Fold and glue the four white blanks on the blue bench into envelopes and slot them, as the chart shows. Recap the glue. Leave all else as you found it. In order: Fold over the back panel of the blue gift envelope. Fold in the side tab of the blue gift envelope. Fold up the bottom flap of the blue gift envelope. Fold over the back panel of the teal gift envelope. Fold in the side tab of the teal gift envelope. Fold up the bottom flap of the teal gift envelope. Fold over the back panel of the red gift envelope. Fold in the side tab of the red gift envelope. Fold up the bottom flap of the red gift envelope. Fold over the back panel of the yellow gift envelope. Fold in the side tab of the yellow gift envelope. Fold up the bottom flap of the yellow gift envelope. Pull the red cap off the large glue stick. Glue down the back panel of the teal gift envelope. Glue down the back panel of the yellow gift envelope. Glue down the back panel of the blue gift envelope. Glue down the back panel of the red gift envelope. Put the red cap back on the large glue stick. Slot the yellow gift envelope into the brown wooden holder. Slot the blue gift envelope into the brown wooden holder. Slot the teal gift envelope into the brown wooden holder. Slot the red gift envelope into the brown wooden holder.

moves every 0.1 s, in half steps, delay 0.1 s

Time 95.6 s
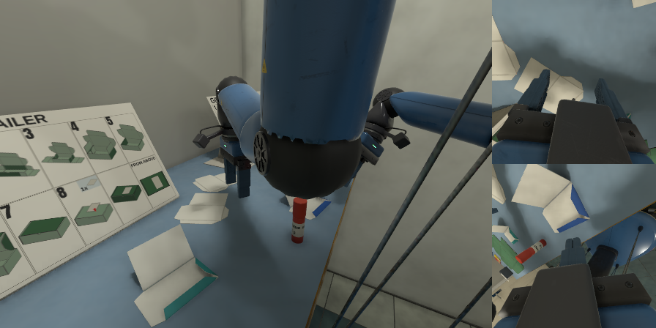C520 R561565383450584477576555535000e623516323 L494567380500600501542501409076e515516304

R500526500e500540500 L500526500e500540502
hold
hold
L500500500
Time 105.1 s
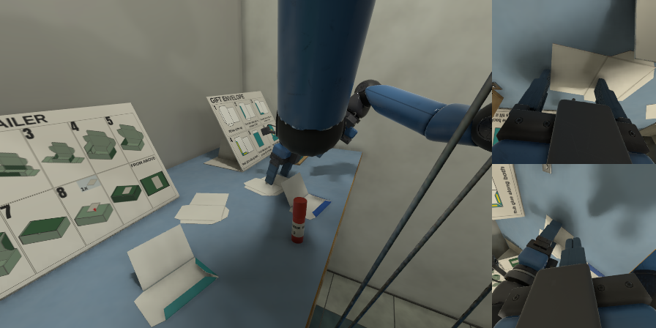C520 R558560428446584508583555488000e614521348 L525579424477595521432500426075e523516334

L496536491
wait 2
L494536489498500498500
L492534488501500494500
L492532488503500493500
L492532488505500493500
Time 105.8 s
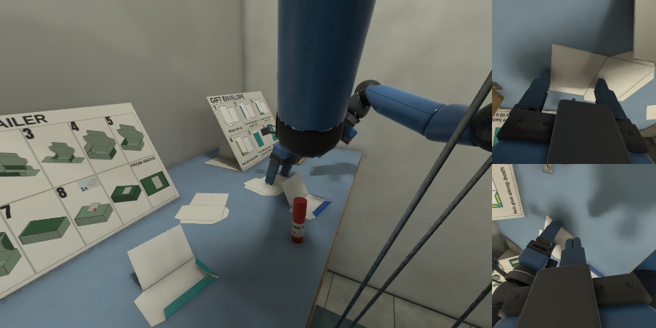C520 R558560429446584508583555488000e614521348 L525579424478595521432501427075e523516333

L492532488505500493500
L492532490503500493500
L492532490503500493500
L492532488503500493500
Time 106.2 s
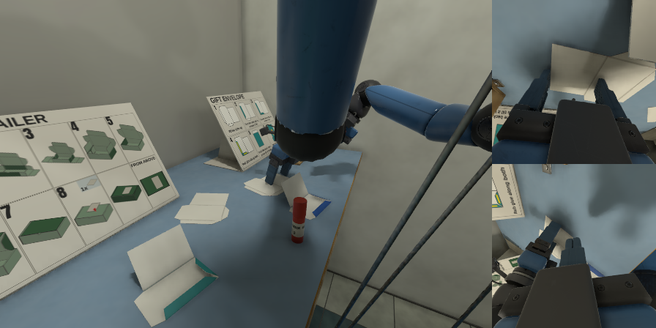C520 R558560428446584508583555488000e614521348 L525579424481595524432505427075e522517331

L492530488506500491500
L490528488508500489500
L490526488510500488500
L490524488513500486500
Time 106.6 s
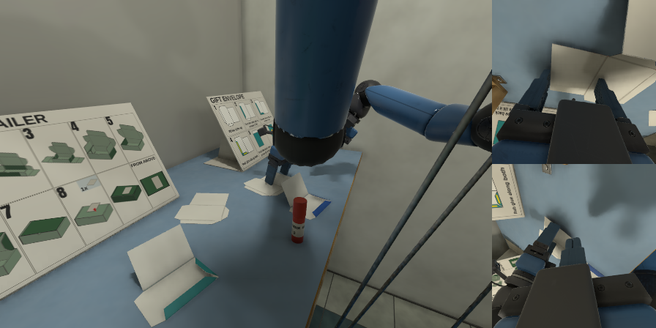C520 R558560428446584507583555488000e614521348 L524578423485595529432512427075e521518327

L490522488513500484500
L490520490513500484500
L492522490508500489500
hold
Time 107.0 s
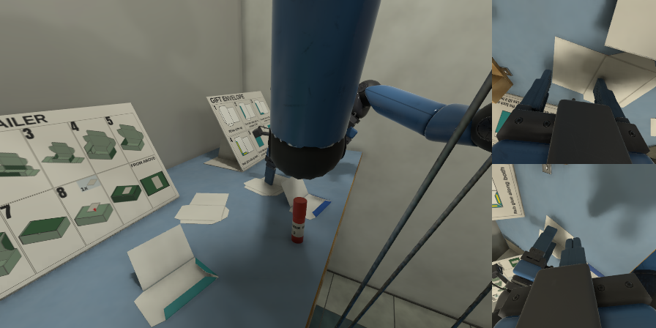C520 R558560428446584507583555488000e614521348 L524576423494592538434525429071e519520322

hold
L492514490
L492504490
L494502491
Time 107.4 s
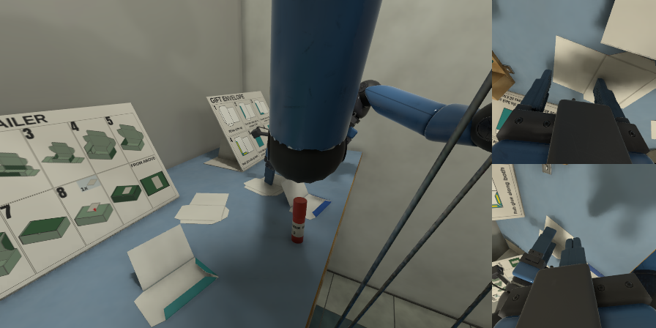C520 R558560429446584507583555488000e614521348 L524576423495592538434525429072e519520321

L497502495
hold
hold
hold
